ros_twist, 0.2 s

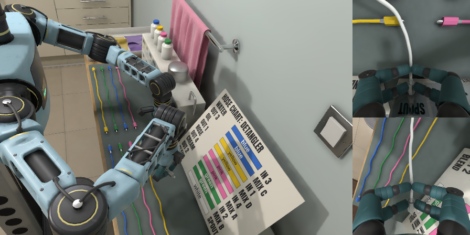R 418 -290 900, 0 0 -100, 87 50 0, 0, tips 19 -7 109, 19 8 110, -19 12 109, -19 -12 109. L 492 -55 822, 6 0 -100, 3 100 0, 0, tips 19 6 109, 19 -8 109, -19 -12 108, -19 12 108. Base. Camera 224 -723 1590, 31 65 -69, 93 -34 10

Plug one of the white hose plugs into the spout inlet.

right_twist: {linear: {x: 0.000, y: 0.000, z: 0.000}, angular: {x: 0.00, y: 0.00, z: 0.00}}
right_gripper: {position: 0.000}
right_thumb: {thumb_x: 0.000, thumb_y: 0.000, thumb_z: 0.000}
right_index: {index_x: 0.000, index_y: 0.000, index_z: 0.000}
right_middle: {middle_x: 0.000, middle_y: 0.000, middle_z: 0.000}
right_ring: {ring_x: 0.000, ring_y: 0.000, ring_z: 0.000}
left_twist: {linear: {x: 0.006, y: 0.000, z: 0.000}, angular: {x: 0.00, y: 0.00, z: 0.00}}
left_gripper: {position: 0.000}
left_thumb: {thumb_x: 0.000, thumb_y: -0.005, thumb_z: -0.005}
left_index: {index_x: 0.000, index_y: 0.010, index_z: -0.010}
left_middle: {middle_x: 0.000, middle_y: 0.010, middle_z: -0.005}
left_ring: {ring_x: 0.000, ring_y: -0.010, ring_z: -0.005}
cmd_vel: {linear: {x: 0.000, y: 0.000}, angular: {z: 0.00}}
